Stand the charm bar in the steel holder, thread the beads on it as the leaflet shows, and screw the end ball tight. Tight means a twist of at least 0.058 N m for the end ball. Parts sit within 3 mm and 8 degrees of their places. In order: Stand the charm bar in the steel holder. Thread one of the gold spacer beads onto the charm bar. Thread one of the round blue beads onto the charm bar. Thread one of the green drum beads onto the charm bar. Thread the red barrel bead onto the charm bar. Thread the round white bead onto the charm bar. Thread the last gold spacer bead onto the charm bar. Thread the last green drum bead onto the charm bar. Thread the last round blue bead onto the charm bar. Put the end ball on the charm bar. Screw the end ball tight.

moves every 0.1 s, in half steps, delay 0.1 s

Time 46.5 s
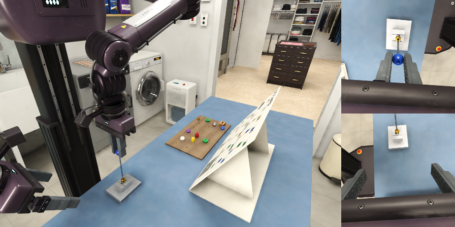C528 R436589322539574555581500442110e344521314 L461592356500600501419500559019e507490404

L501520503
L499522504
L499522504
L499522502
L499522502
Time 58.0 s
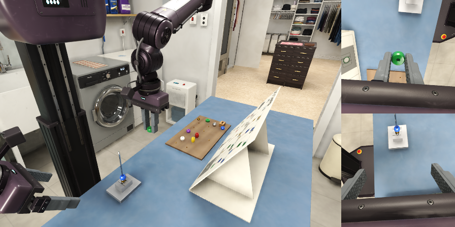C528 R436589322539574555581500442110e344521314 L481582372500600501419500559022e521485430

L434482446e466486417
L429490447e461496422
L432500450e454488422
L449518464e461498441
L469532479e472516465
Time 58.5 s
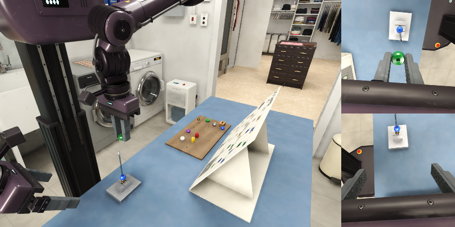C528 R436589322539574555581500442110e344521314 L463580357500600501419500559022e511482407

R501498504 L487534496e484520484
L499530504e493518496
L501516504
L501504503
hold
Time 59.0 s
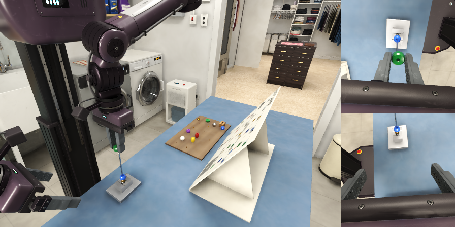C528 R437589322539574555581500442110e344521314 L460587355500600501419499559022e507486402

hold
hold
hold
L500498506
hold
hold
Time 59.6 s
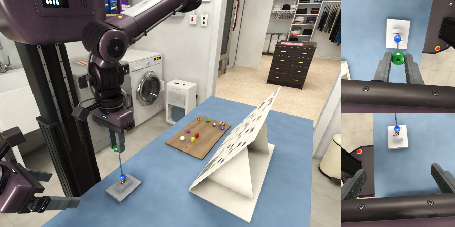C528 R436589322539574555581500442110e344521314 L460587355500600501419500559022e507486403

hold
L503502503
L504504506
L503504505
L501504504
L499504504
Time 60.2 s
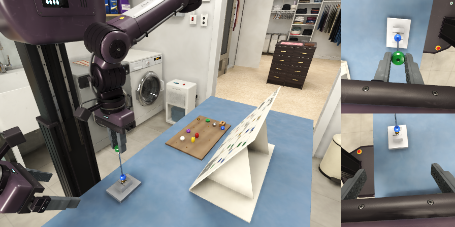C528 R436589322539574555581500442110e344521314 L461588356500600501419500559022e507486403

L499504504
L499504502
L500504500
L499506502
L499508502
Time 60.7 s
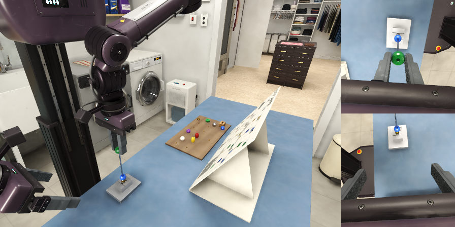C528 R436589322539574555581500442110e344521314 L461589356500600501419500559022e507487403

L501510503
L501510504
L501514504
L499516504
L499520504
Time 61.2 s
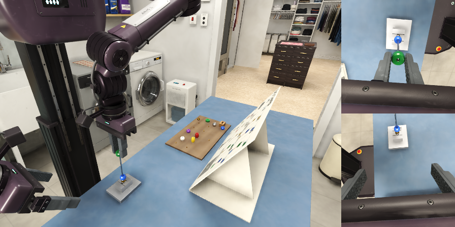C528 R436589322539574555581500442110e344521314 L461593356500600501419500559022e507489403

L499522502
L497524501
L497524501
L499524504
L501522503
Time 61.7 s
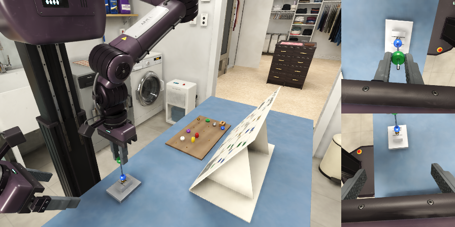C528 R436589322539574555581500442110e344521314 L461599356500600501419499559022e505493402

L501522503
L499522504
L499522502e490508492
L497520501
L497516501
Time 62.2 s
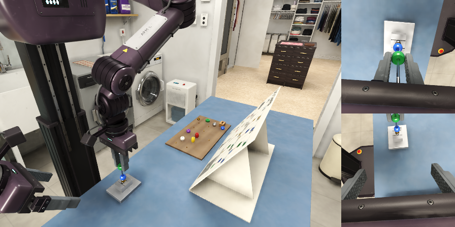C528 R436589322539574555581500442110e344521314 L461606356500600501419499559022e503496402

L499510504
L499504502
hold
hold
hold
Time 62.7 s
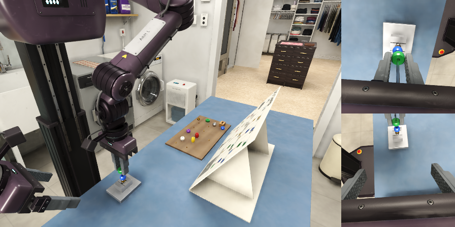C528 R436589322539574555581500442110e344521314 L460609356500600501419500559022e502497401

L501498504500500500512
hold
hold
hold
hold
hold
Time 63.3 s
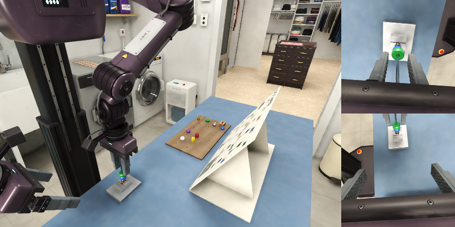C528 R436589322539574555581500442110e344521314 L461609356500600501419499559034e502497402

hold
hold
L505492510
L512484521
L521474532
L528468543
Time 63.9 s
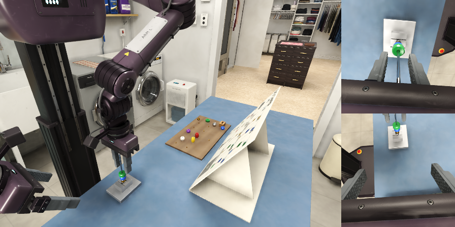C528 R436589322539574555581500442110e344521314 L462607358500600501419500559034e504496403

L539468553
L547470560e544464552
L554480566
L557492570
L561500569
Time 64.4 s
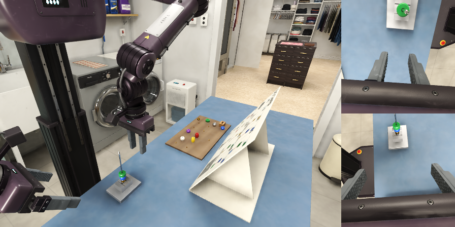C528 R436589322539574555581500442110e344521314 L473599372500600501419500559034e515488417

L565504566e527480570
L565506564e523488577
L566504562e519496589
L565504564e511506594
L565504566e504506594
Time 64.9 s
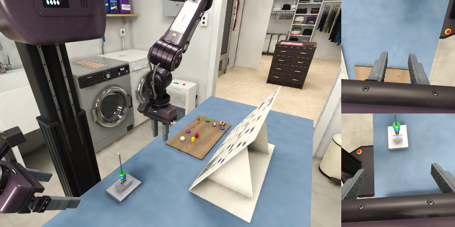C528 R436589322539574555581500442110e344521314 L491600389500600501419500559034e523485439

L566504566e499498584
L568506563e494500580
L566506562e490500575
L563506563e489494566
L561508563
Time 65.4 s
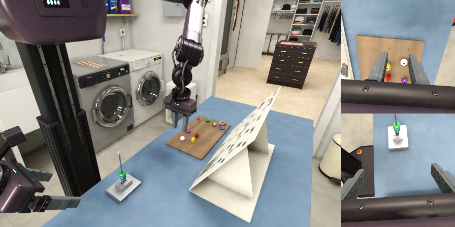C528 R436589322539574555581500442110e344521314 L509602407500600501419499559034e522485463

L558512566e484502556
L559522562
L555534556
L541546541
L522550524
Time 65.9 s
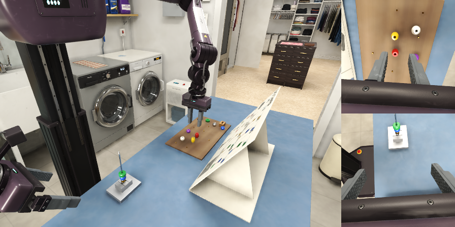C528 R436589322539574555581500442110e344521314 L526607423500600501419499559034e518485476

L508542509
L501530503
L497516501
hold
L497498501
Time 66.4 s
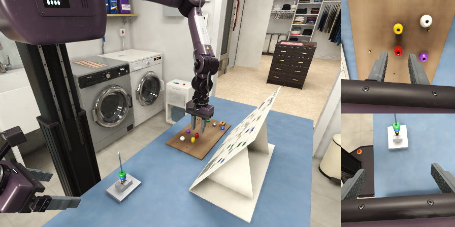C528 R437589322539574555581500442110e344521314 L529618426500600501419499559034e518490473

hold
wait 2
L498500499
hold
L498498499
L498498499
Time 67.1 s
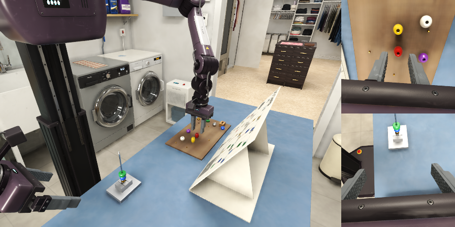C528 R437589322539574555581500442110e344521314 L529618426500600501419499559034e518490473

hold
hold
L498504499
L498508499
L496514499
L496516499
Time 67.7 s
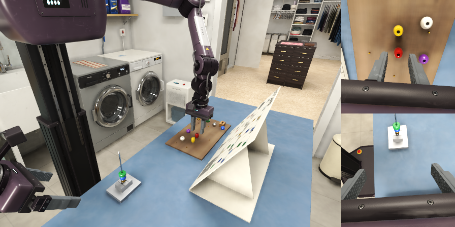C528 R437589322539574555581500442110e344521314 L529619426500600501419499559034e518491472

L498518499
L497518501
L497514501e497514497
L497508501e496514501
L497504503e495512503
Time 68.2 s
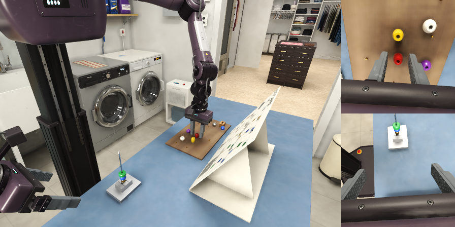C528 R437589322539574555581500442110e344521314 L528623425500600501419499559034e518494470

Le499504497
hold
hold
L500498500500500500497
hold
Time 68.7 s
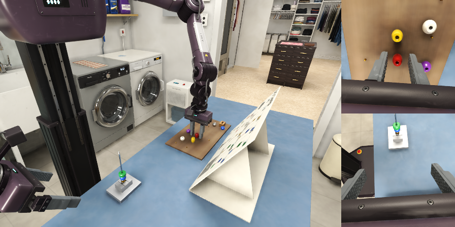C528 R437589322539574555581500442110e344521314 L528624426500600501419499559034e518495471

hold
L497500501500500500497
hold
L497498501500500500497
hold
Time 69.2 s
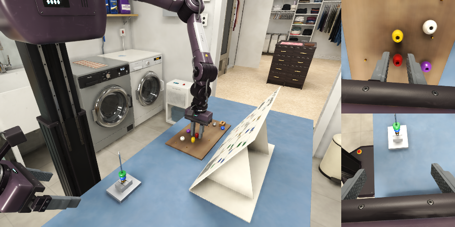C528 R437589322539574555581500442110e344521314 L528624425500600501419499559028e518495471

L499498502500500500497
hold
L500500500498500499497
hold
L497498501500500500497
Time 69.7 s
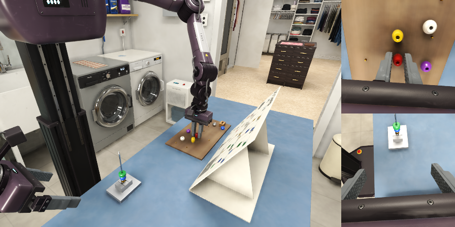C528 R437589322539574555581500442110e344521314 L528624425500600500419499559019e518495471

L497498501
L497498501501500498497
hold
L499500502
hold
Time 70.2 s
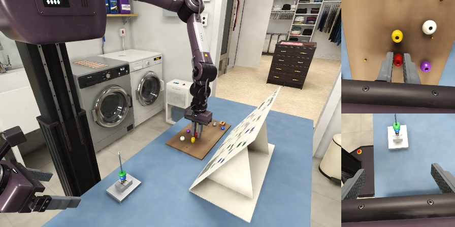C528 R437589322539574555581500442110e344521314 L528624425500600501419500559016e517495471

L498498499500500500497
L497498501
hold
hold
L500488500
L500474500
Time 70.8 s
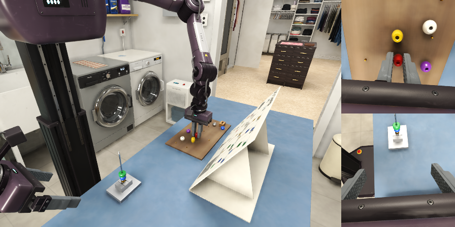C528 R437589322539574555581500442110e344521314 L528624425500600501419500559016e517495471

L498456499
L494444498
L489430490
L479424480
L468426468
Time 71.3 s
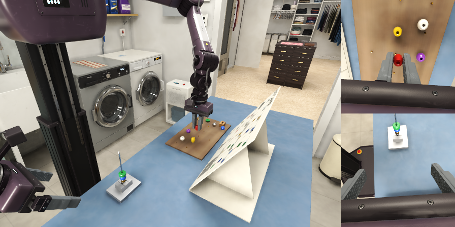C528 R437589322539574555581500442110e344521314 L527611424501600501419500559016e517489477

L458436461e508480490
L451450452e513488475
L446460448e515496463
L442468445
L441474442
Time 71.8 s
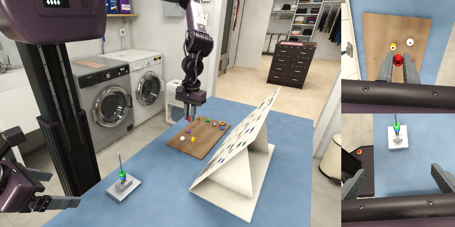C528 R437589322539574555581500442110e344521314 L516595413501600501419500559016e519484474

L437476441
L437476441499500502500
L438476439e511504428
L440476440
L440476440
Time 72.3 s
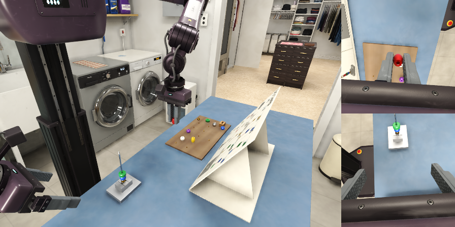C528 R436589322539574555581500442110e344521314 L500589396500600501419500559016e523486458

L439478442
L439478444e492504415
L439478444e491484408
L441478444e486476409
L442478445e480468409
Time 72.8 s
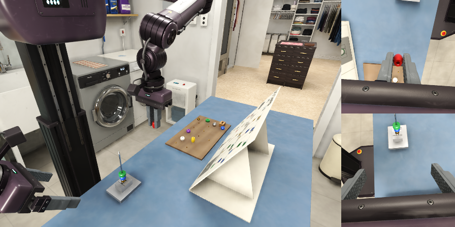C528 R436589322539574555581500442110e344521314 L483583379500600501419499559016e522486435

L443478443e472476413
L441482442e466494419
L441490442e460490419
L444504446e454490422
L457520458e462504443
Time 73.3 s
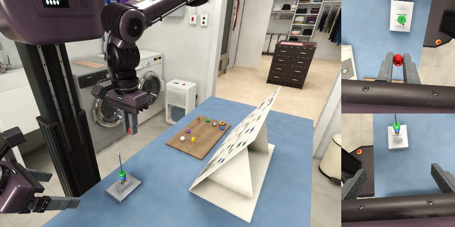C528 R436589322539574555581500442110e344521314 L467578363500600501419499559016e514481412

L473532474
L489534488
L497530501
L499516504
hold
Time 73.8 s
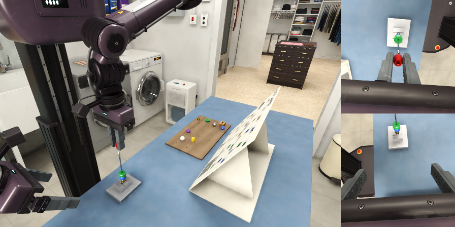C528 R436589322539574555581500442110e344521314 L461586355500600501419499559016e507485403

hold
hold
hold
hold
L503498505
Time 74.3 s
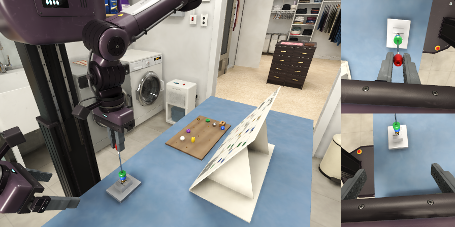C528 R436589322539574555581500442110e344521314 L460586355500600501419499559016e507485403

hold
hold
L499500504
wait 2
L497500501
L496502501
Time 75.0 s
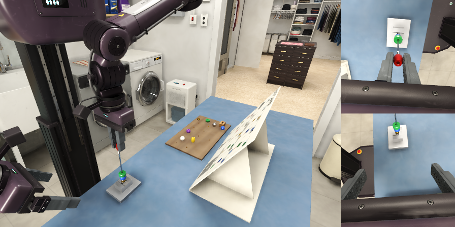C528 R436589322539574555581500442110e344521314 L461587356500600501419499559016e507485403

hold
L499502502
L499504504
L499504504
L499504504
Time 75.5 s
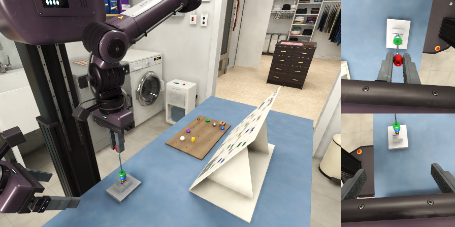C528 R436589322539574555581500442110e344521314 L460588355500600501419499559016e507486403

L497504503
L497506503
L499508502
L501510503
L501512503
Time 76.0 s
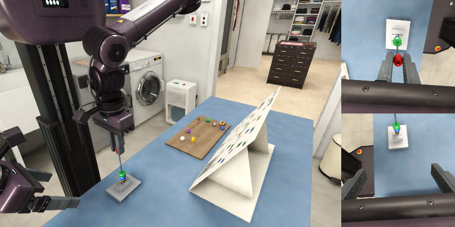C528 R436589322539574555581500442110e344521314 L460590355500600501419499559016e506487402

L501516503
L499518504
L499520504
L501522503
L501522503
